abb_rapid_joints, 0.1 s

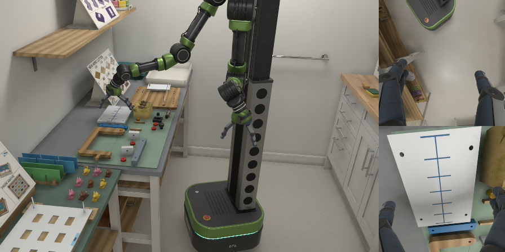R joints -9 26 57 -21 -50 -144, 665 -154 66, -4 2 -100, -95 31 4, 126, tips 0 -95 132, 12 94 134, -12 94 133. L joints 65 -18 125 -38 -98 -113, 137 487 168, 0 -6 -100, -78 62 -4, 126, tips 0 75 145, 12 -74 147, -12 -74 147. Torso joints 816. Base. Camera 677 1798 949, -20 -86 -46, -98 22 3
T_ROB_R: MoveAbsJ [-9.1,25.7,56.5,-21.0,-49.6,-143.7], vmax, fine, tool0;
T_ROB_R: g_MoveTo 126.1;
T_ROB_R: Set_thumb [0.0,-94.6,132.3];
T_ROB_R: Set_index [11.5,93.9,133.6];
T_ROB_R: Set_middle [-11.5,94.2,133.4];
T_ROB_L: MoveAbsJ [64.8,-17.7,124.8,-37.7,-97.5,-112.7], vmax, fine, tool0;
T_ROB_L: g_MoveTo 126.1;
T_ROB_L: Set_thumb [0.0,75.2,145.4];
T_ROB_L: Set_index [11.5,-74.1,146.5];
T_ROB_L: Set_middle [-11.5,-74.1,146.5];
Set_torso [815.8];
Set_base [0.0,0.0,0.0];

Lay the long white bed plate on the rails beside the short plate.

T_ROB_R: MoveAbsJ [-9.1,26.3,54.0,-21.6,-47.8,-142.8], vmax, fine, tool0;
T_ROB_R: Set_thumb [0.0,-95.2,131.8];
T_ROB_R: Set_index [11.5,94.2,133.3];
T_ROB_R: Set_middle [-11.5,94.5,133.2];
